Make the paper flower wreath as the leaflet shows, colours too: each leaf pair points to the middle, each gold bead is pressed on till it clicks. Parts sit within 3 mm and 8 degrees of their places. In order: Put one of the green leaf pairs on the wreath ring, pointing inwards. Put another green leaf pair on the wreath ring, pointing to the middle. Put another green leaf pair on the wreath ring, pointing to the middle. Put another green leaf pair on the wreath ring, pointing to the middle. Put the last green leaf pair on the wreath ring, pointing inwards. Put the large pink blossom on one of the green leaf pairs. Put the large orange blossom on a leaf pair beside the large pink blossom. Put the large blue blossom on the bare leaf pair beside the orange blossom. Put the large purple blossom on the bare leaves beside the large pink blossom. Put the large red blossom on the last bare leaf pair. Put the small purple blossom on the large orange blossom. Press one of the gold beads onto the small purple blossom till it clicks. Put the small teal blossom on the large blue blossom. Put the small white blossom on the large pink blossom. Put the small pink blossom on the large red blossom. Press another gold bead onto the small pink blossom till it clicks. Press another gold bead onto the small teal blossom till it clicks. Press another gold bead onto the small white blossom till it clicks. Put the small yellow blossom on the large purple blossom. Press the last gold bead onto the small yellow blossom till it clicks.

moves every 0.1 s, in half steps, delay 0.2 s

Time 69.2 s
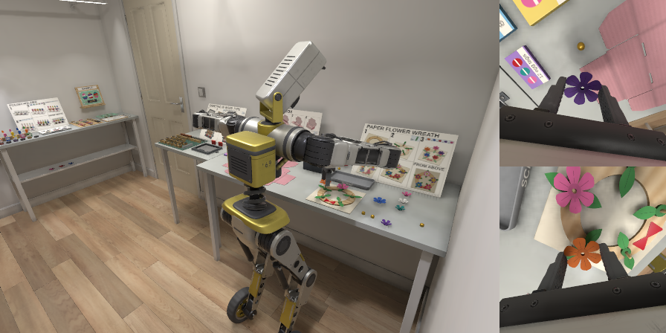C524 R587657540500600500503500400052e623599478 L469651656500600500514500401052e431585596

R500510500
R500510500
R500510500
R500510500
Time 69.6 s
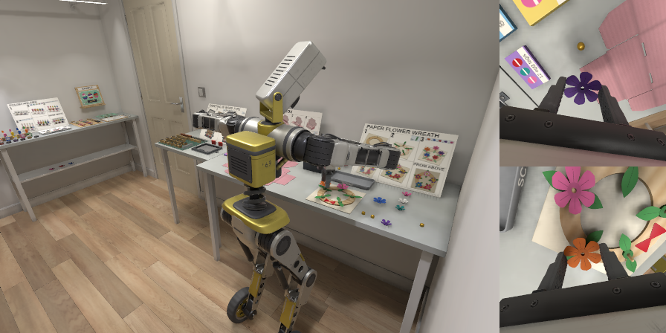C524 R587659540500600500503500400052e623600478 L469651656500600500514500401052e431585596

R500510500
R500510500
R500510500
R500510500
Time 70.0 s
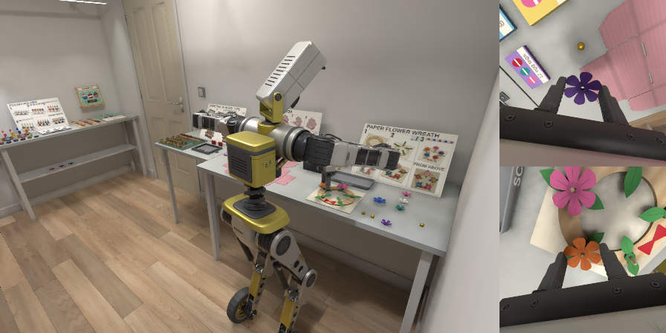C524 R587662540500600500503500400052e622601478 L469651656500600500514500401052e431585596

R500508500500500500514
hold
hold
hold
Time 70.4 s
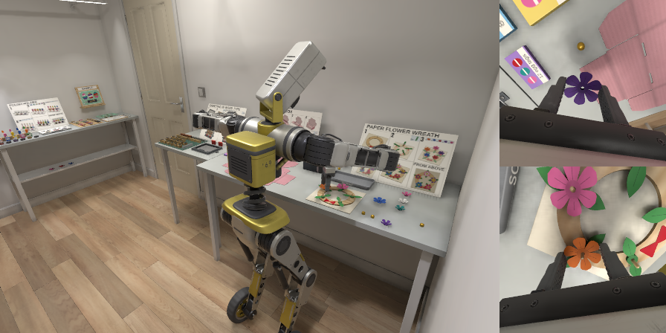C524 R587664540500600500503500400065e622602478 L469651656500600500514500401052e431585596

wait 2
R504482498
R512466495
R537470481
R561482465
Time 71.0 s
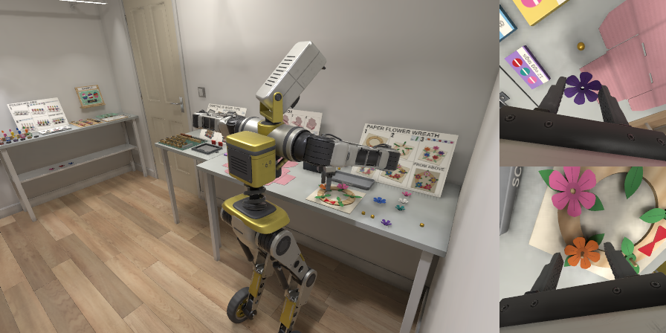C524 R587661540500600500503500400066e622601477 L469651656500600500514500401052e431585596

R577492455
R580498453500498500500
R582500453
R582500453500498500500
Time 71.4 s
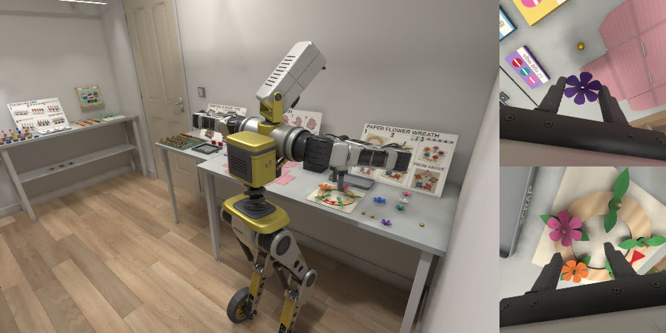C524 R601657532500600500503500400066e626597467 L469651656500600500514500401052e431585596

R583500455
R583500455500498500500
R582500453
R580502453
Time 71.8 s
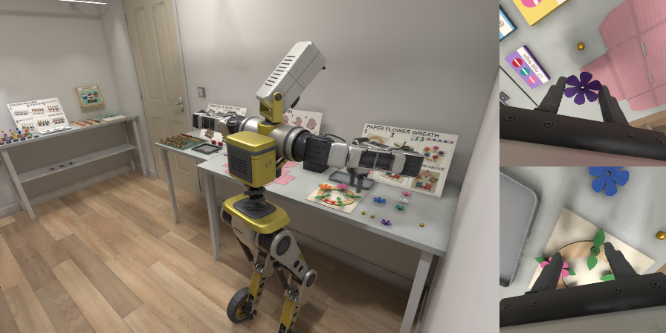C524 R619657522500600500505500400066e627595452 L469651656500600500514500401052e431585596

R573504458500498500500
R563508465
R546514474
R529516484500498498500
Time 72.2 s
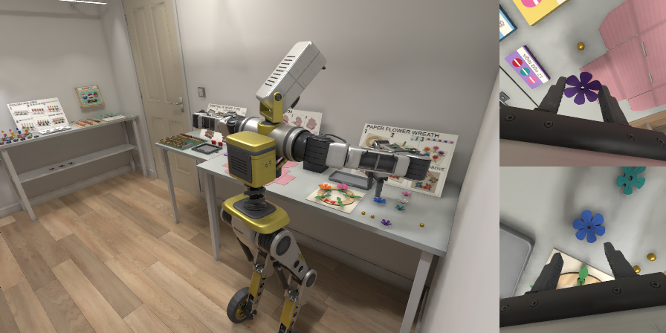C524 R636658513499600500506501400066e626593442 L469651656500600500514500401052e431585596

R513510491
hold
hold
hold
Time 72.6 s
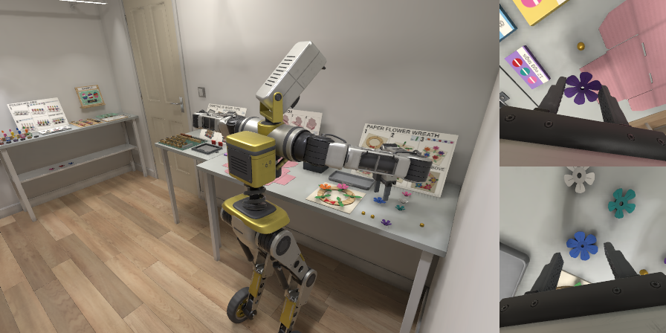C524 R641661509500600500507500400066e625594440 L469651656500600500514500401052e431585596

hold
R500500502
hold
R500500502
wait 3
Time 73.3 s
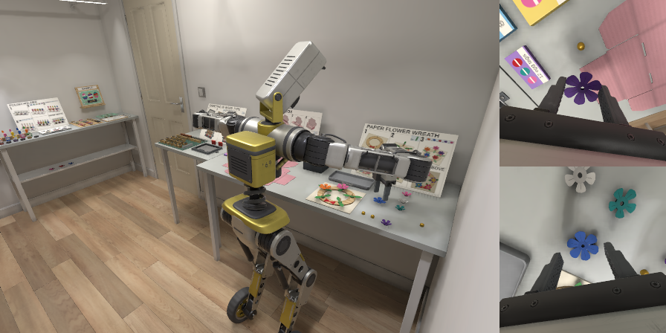C524 R641661510500600500507500400066e625594440 L469651656500600500514500401052e431585596

R500516500
R500532500
R500532500
R500524498
R500516500
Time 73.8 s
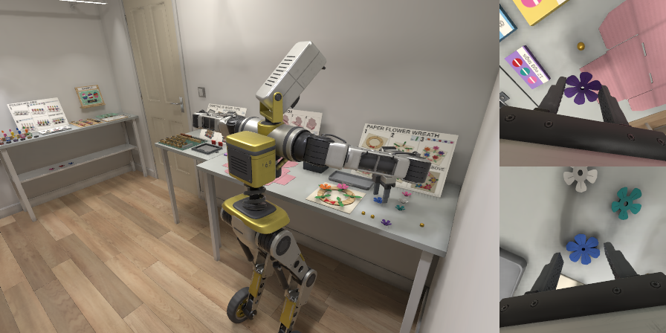C524 R641665510500600500507500400066e625595441 L469651656500600500514500401052e431585596

R500510500
hold
hold
R500500500498500500480
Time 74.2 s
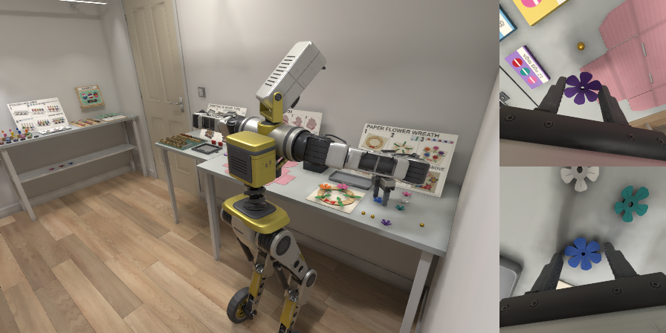C524 R641668510500600500507500400066e625596441 L469651656500600500514500401052e431585596

hold
hold
hold
hold
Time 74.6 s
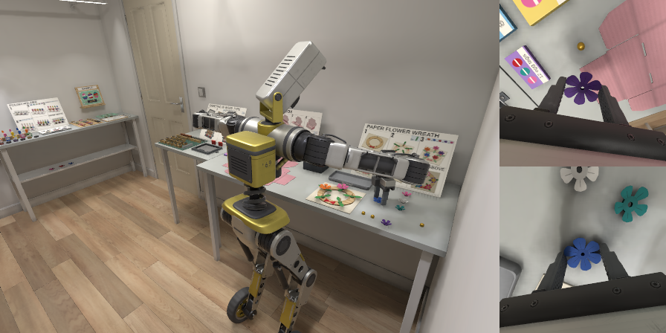C524 R641668510500600500507499400052e625596442 L469651656500600500514500401052e431585596

R500500500500500500490
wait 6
R500480498
R494458501
R468450507
R441454511500498500500e501482494
R421470515500494500500e502488500
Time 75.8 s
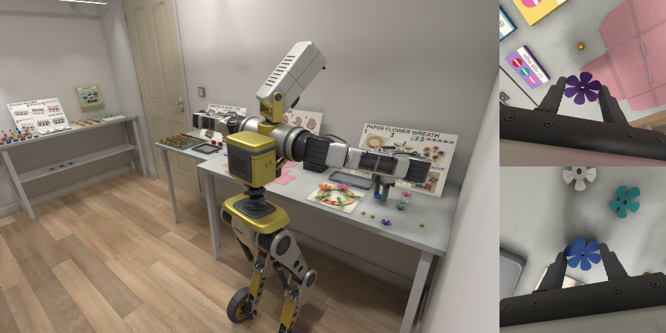C524 R640662510500600500507500400052e625595441 L469651656500600500514500401052e431585596

R409486516500492502500e503496510
R403498518500492502500
R403500518500492502500
R403500518500492502500
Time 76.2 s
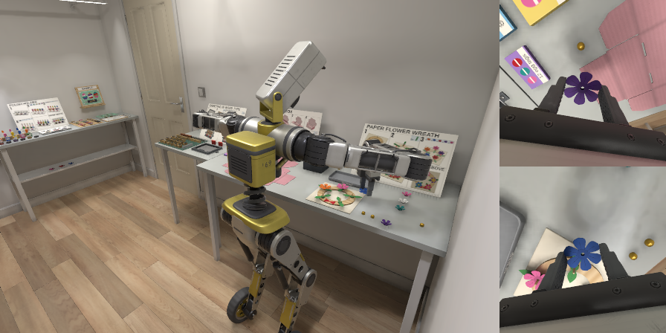C524 R622657513500600500511500401052e626592441 L469651656500600500514500401052e431585596

R403500516500492500500
R403500516500492500500
R405500518500492500500
R413500515500492502500
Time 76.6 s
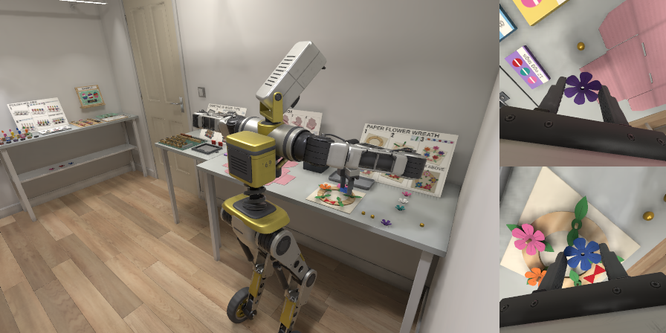C524 R601656517500600500517500402052e626595448 L469651656500600500514500401052e431585596

R423500514500492502500
R441502511500494500500
R460502507500496500500
R480502504
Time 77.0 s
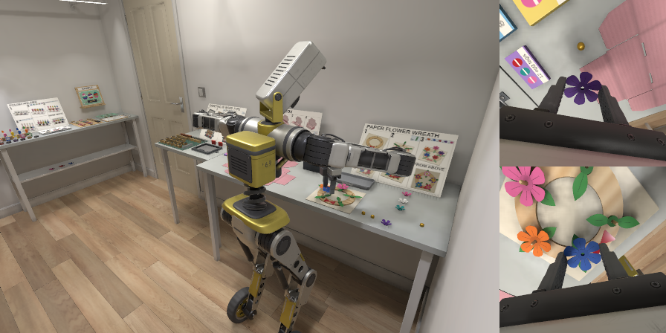C524 R583656520500600500523500403052e626599461 L469651656500600500514500401052e431585596

hold
R500500500
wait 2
R502504500
R502510502500498500500
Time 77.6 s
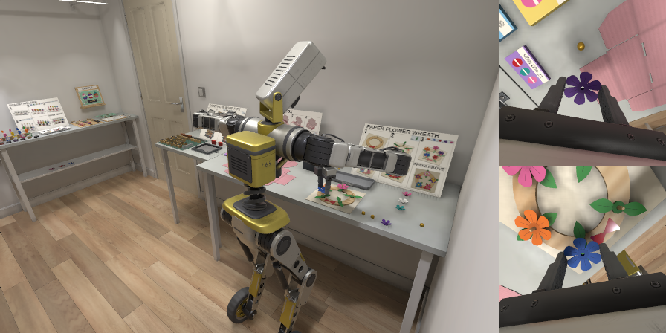C524 R579657521500600500524500403052e625600465 L469651656500600500514500401052e431585596

R500512502
R498510500
R500510500
R500510500
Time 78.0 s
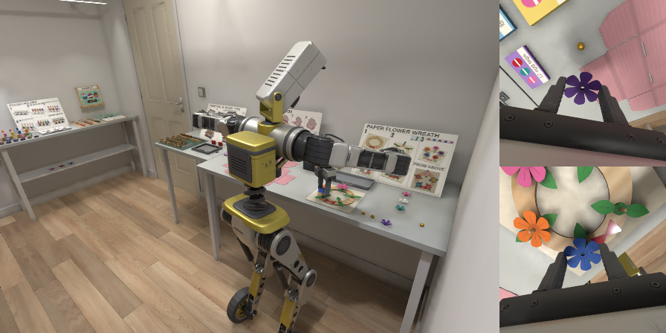C524 R579658521500600500525500403052e625601465 L469651656500600500514500401052e431585596

R500510500
R500510500
R500510500
R500510500
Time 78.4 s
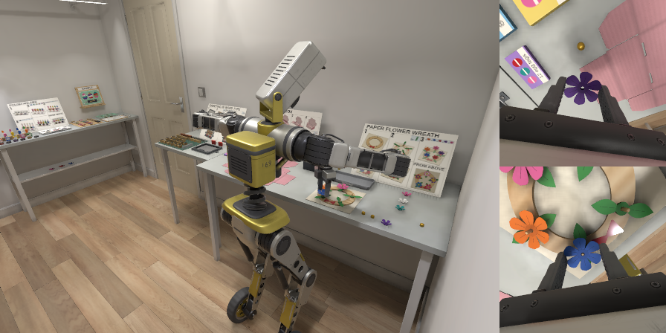C524 R579661521500600500525500403052e625602465 L469651656500600500514500401052e431585596

R500510500
R500510500500500500515
R500506500500500500514
R500502500
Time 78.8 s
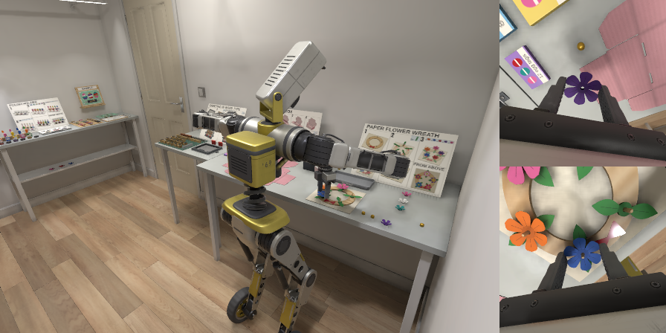C524 R579663521500600500525500403052e624603465 L469651656500600500514500401052e431585596

hold
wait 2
R500476500 L500476498
R500448500 L501452492
R502426500e511454507 L504432476
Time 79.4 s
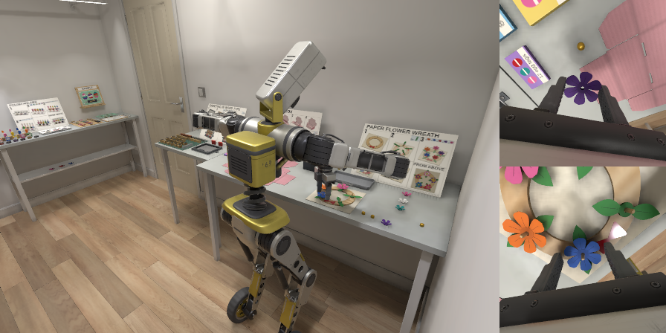C524 R579664521500600500525500403066e624603465 L469651656500600500514500401052e431585596

R500416500e511452507 L508426455500502500500
R500428500e507460507 L512444429
R500452500e502476506 L516468408
R500476500 L518488404
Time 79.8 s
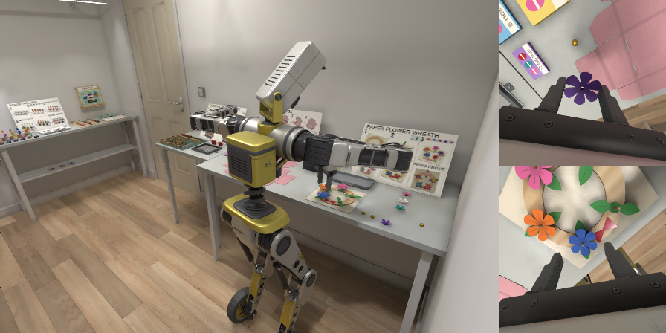C524 R579649521500600500525500403066e626595466 L470638651500600500514500401052e428586592

L517498412498502500500
R500500500 L512502433e482516471
L508502453
L506502475
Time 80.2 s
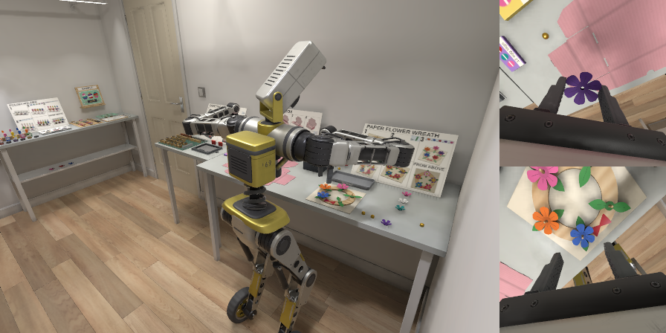C524 R579642521500600500525500403066e627592466 L473634632500600501513501401052e421589583

hold
hold
L500500500
hold
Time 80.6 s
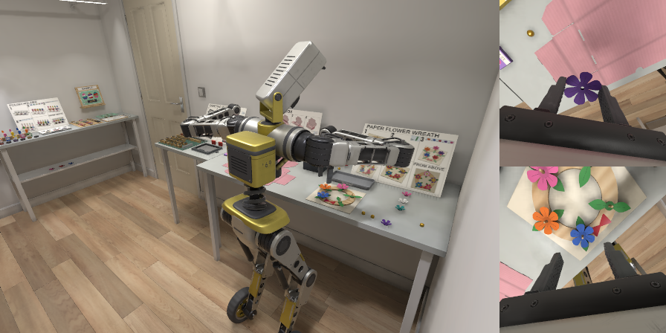C524 R579642521500600500525500403066e627592466 L475634626500600500513500401052e419591581

B500500495
B499500485
B499500473
L502500500 B498500462
B498500453
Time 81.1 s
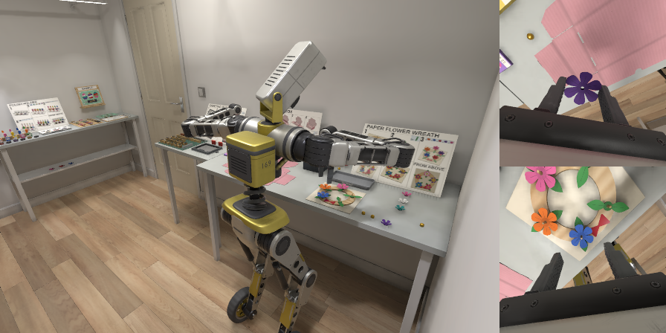C524 R579642519500600500523500403066e626592464 L477634626500600500511500401052e421591582

B497500445
R500500498 B497500437
R500500498500502500500 L502500500 B497500431
B496501426
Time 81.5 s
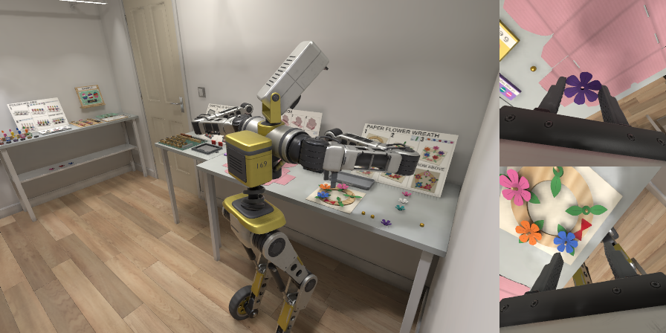C524 R582642509500600500510500400066e621592448 L495634629500600500497500400052e434591593

B496501423
B496500422
B496500423
B496500424
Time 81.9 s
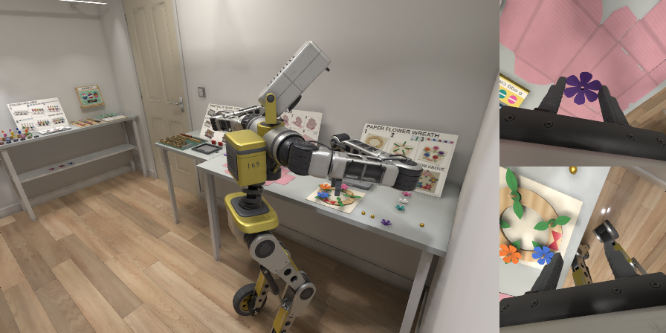C524 R583642491500600500486500401066e607592423 L525634627500600500475500403052e457591606

B497500427
B497500432
B497500439
B497500447
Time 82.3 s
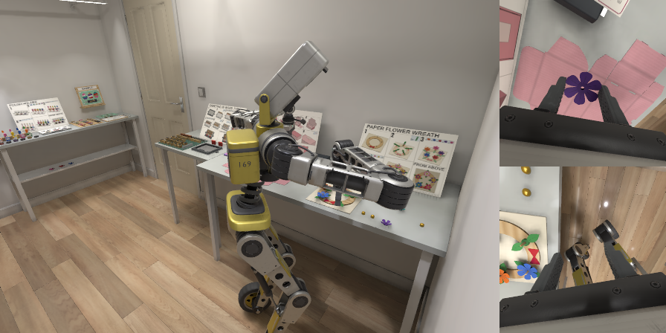C524 R579642473500600500464500407066e587592401 L555634618500600500453500412052e484591614

B498500456
B498500465
L498500502 B499500475
B499500486
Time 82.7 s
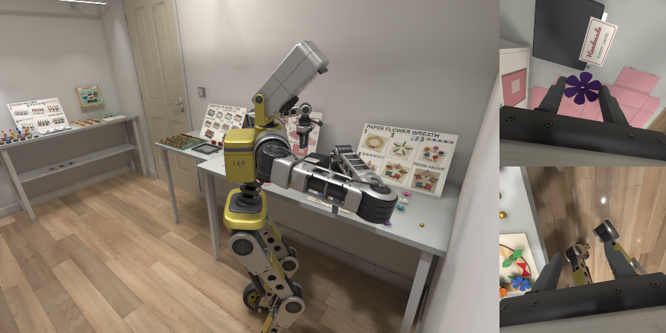C524 R574642460500600500449500414066e570592388 L574634608500600500439500421052e504591615

R502500502500498500500 L498500502
hold
hold
hold
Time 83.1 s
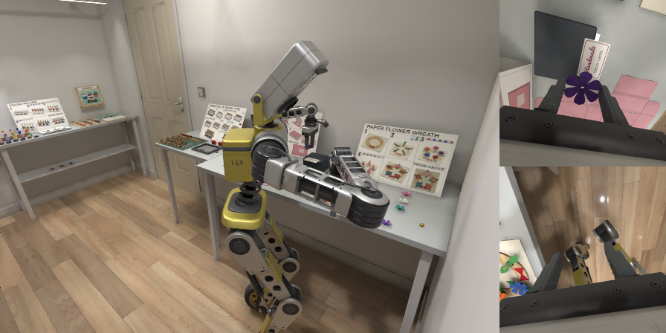C524 R573642457500600500445500416066e565592385 L580634605500600500435500424052e509591615

R504502480500506500500 L508504479500498500500
R511504459500512500500 L516508456500496500500
R517506436500516500500 L525512436500494500500
R522508422500520500500 L532516421500492500500
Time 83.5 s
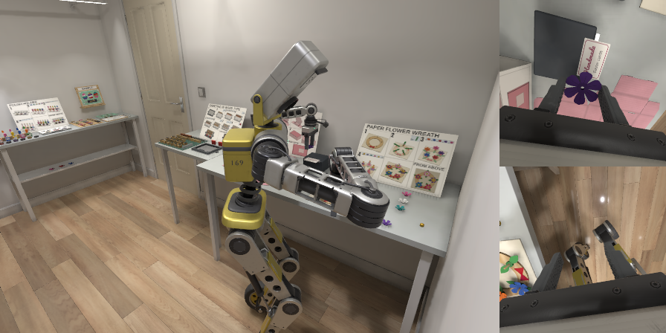C524 R573642456500600500444500417066e564592384 L580634604500600500436500423052e510590615

R523512414500524500500 L535518411500490500500
R523514412500524500500 L536518407500490500500
R521516418500522500500 L536520407498490500500
R518516428498522500500 L536520407498490498500
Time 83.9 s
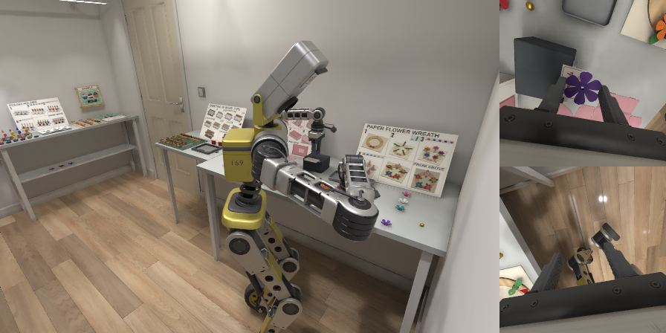C524 R578644440500600500432500426066e551591372 L587637587500600501440500420052e521586617

R514514447498518500500 L534522407498492498500
R509512463500512500500 L536522407500492500500
R504508482500506500500 L536522407500490500500e601474461
L536524407498490498500
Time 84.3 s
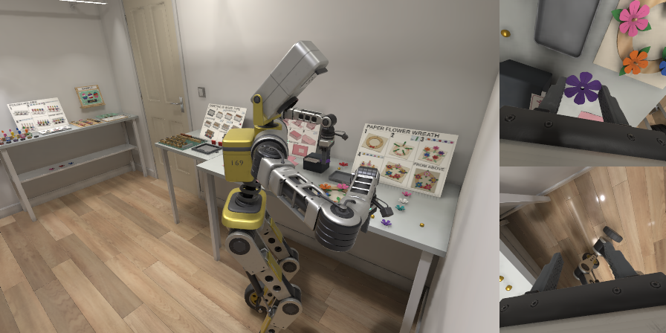C524 R582648424500600500422500438066e540591365 L594642566500600500446500416052e541581615

L536522409498490498500
L536526409498490500500
L536528409500490500500
L535528411500492498500
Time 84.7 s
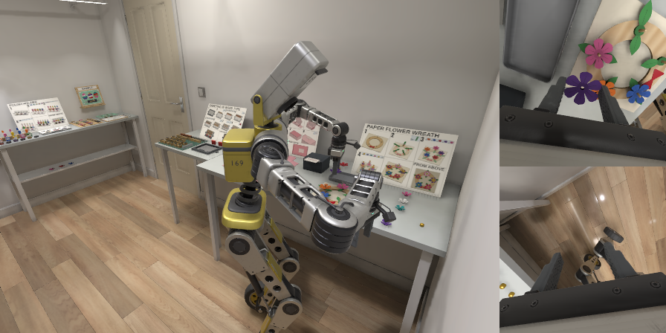C524 R582649422500600500420500440066e538591365 L602647546500600500453500412052e563577604

L531528419500492498500
L528528429498492498500
L522524448498492498500e534506453
L515516465
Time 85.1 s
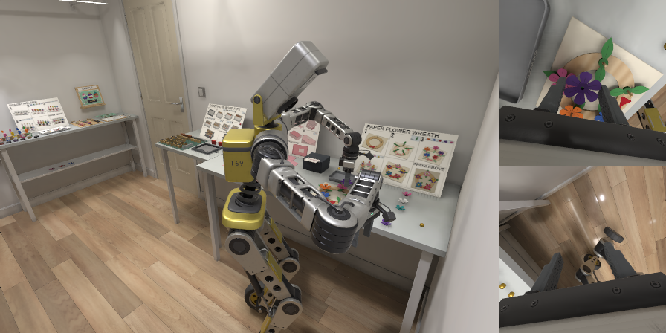C524 R582649422500600500420500440066e538591365 L610654527500600501459501409052e580578589

R500500500 L506508481500498500500
hold
hold
hold
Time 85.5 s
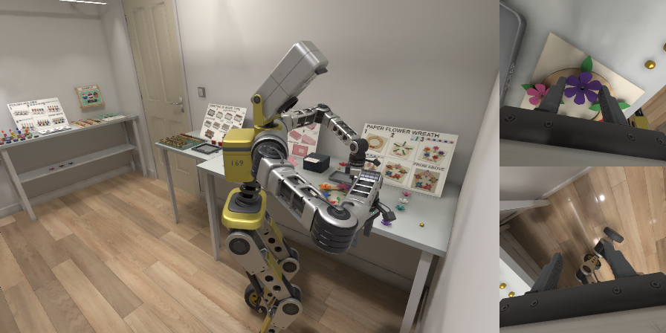C524 R582649422500600500420500440066e538591365 L613657518500600500462500407052e586580581

hold
hold
L502504500
L502506498
L500510498
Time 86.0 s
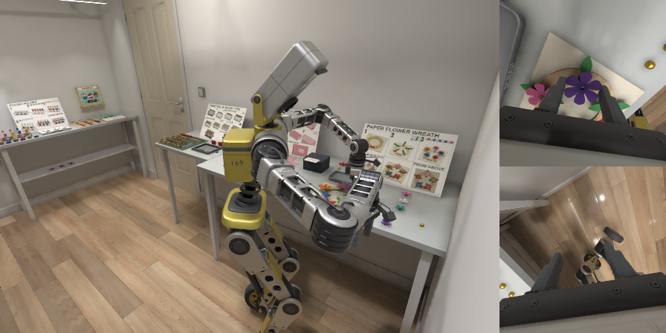C524 R582649422500600500420500440066e538591365 L613657518500600500462500407052e586580581

L500510500
L500510500
L500510500
L500510500
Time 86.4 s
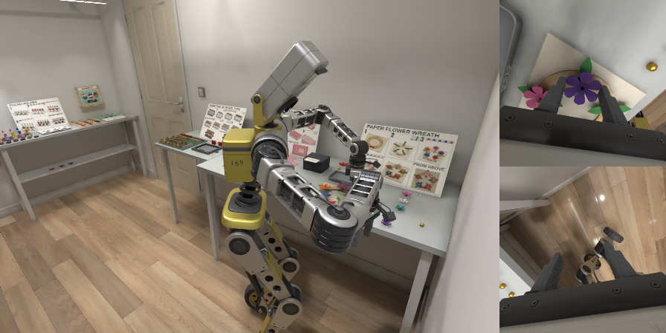C524 R582649422500600500420500440066e538591365 L613659518500600500463500407052e586581581

L500510500
L500510500
L500510500
L500510500
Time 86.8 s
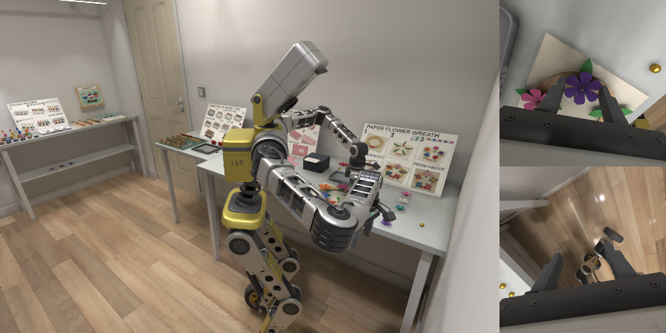C524 R582649422500600500420500440066e538591365 L613662518500600500462500407052e587582580

L500510500500502500514
hold
L500502500500500500500
hold
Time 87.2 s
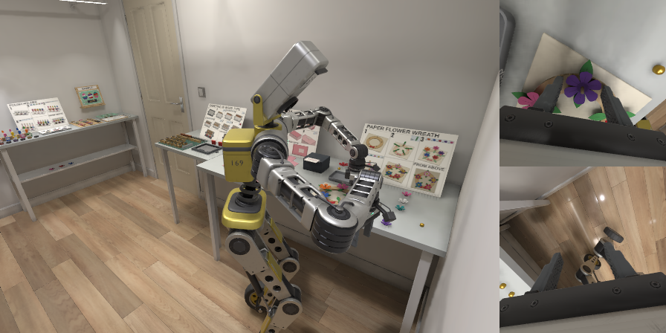C524 R582649422500600500420500440066e538591365 L613664518500600500462500408066e587583580

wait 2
L498480504
L497462512
L489466541
L480482574
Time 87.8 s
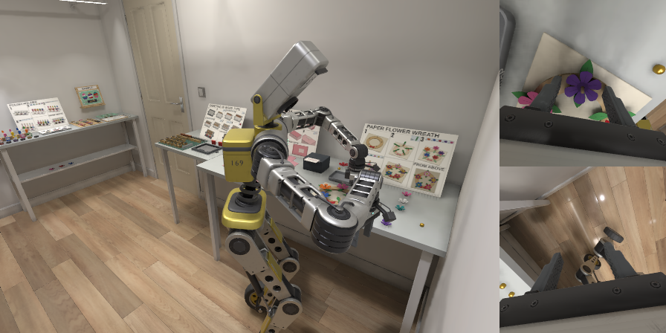C524 R582649422500600500420500440066e538591365 L613662518500600500462500408066e587582580

L476494592500502500500e442492571
L476498596500506500500e432492574
L474500597500508500500e427502566
Re502494500 L474500597500510500500e425502564
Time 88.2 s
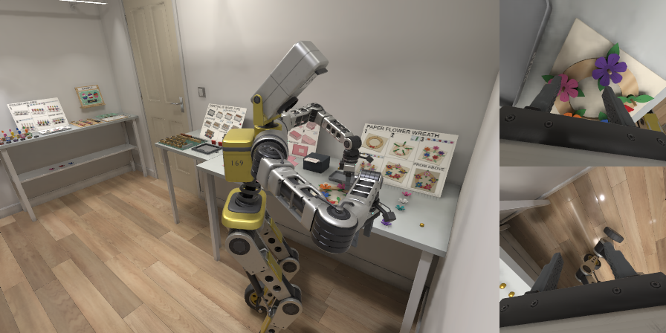C524 R582649422500600500420500440066e538591365 L609657532500600500461500408066e577580593

L476500596500510502500
L480500598502510502500
L484502600502510500500
L490500601502512500500
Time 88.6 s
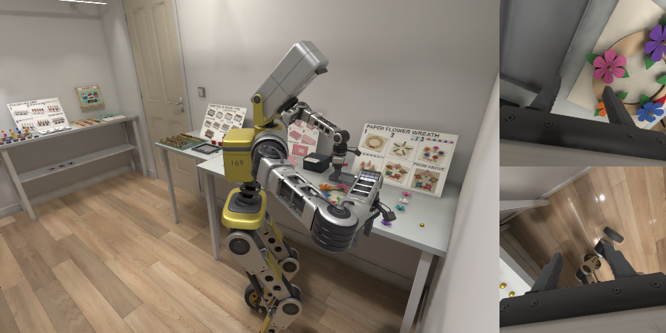C524 R582648422500600500420500440066e538590365 L604657553500600499455499411066e560580607

L500500600500512500500
L512502597500510500500
L528500594502510500500
L542500589502512500500
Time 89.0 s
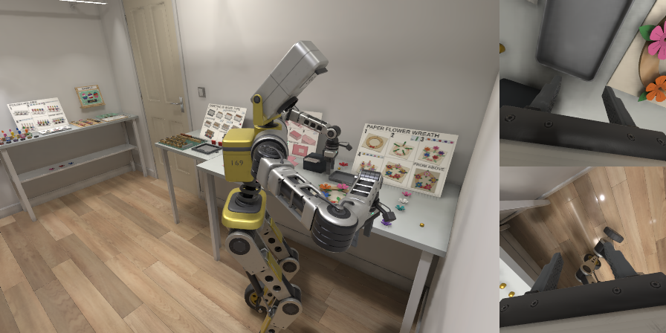C524 R582649422500600500420500440066e538590365 L602657575500600500447500415066e544582614

L555500582500512500500
L565500577500510500500
L570500572502510500500e557492481
L574500566502512500500e564492477
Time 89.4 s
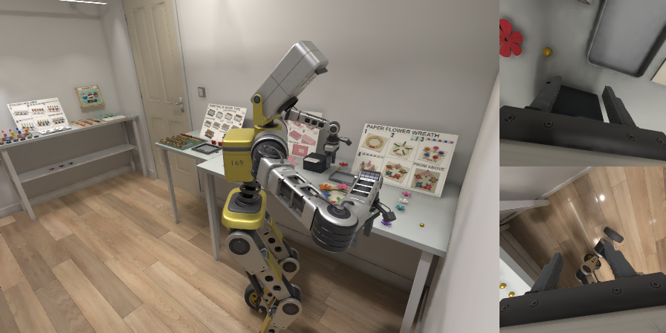C524 R582649422500600500420500440066e538590365 L610657595500600499441500420066e544582614

L573502554502512500500e568498470
L566506543502510500500e565504466
L547512528500508498500e552506472
L528518518500506498500
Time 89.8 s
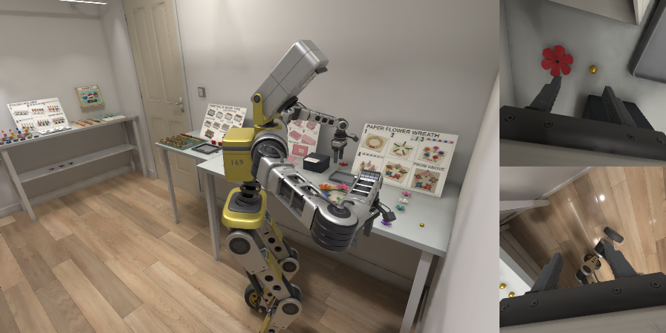C524 R582649422500600500420500440066e538590365 L626658609499600500434499425066e557582608

L513512509
L504506502502502500500
R500500500
hold
